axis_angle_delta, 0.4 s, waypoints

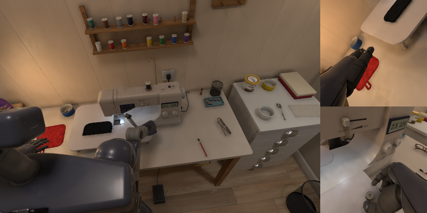R 413 -295 850, 36 22 -91, 50 -87 -2, 23, tips 15 20 125, 15 73 125, 6 44 74, -10 40 66, -21 39 60. L 302 298 865, 2 5 -100, -95 32 0, 29, tips 56 -104 74, 27 -143 96, 4 -153 102, -18 -145 98, -40 -123 85. Base. Camera -173 -343 1749, 64 -5 -77, -12 -99 -4

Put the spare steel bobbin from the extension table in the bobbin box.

right position: 0.0 0.0 -0.2; gripper: 1.7; thumb: 0.0 0.5 0.0; index: 0.0 -0.5 0.0; middle: 0.0 0.0 0.0; ring: 0.0 0.0 0.1; little: 0.1 0.0 0.0
left gripper: 2.9; thumb: 0.0 0.0 0.0; index: 0.0 0.0 0.1; middle: 0.0 0.0 0.0; ring: 0.0 0.0 0.0; little: 0.0 0.0 0.0
base: 0.0 0.0 0.0
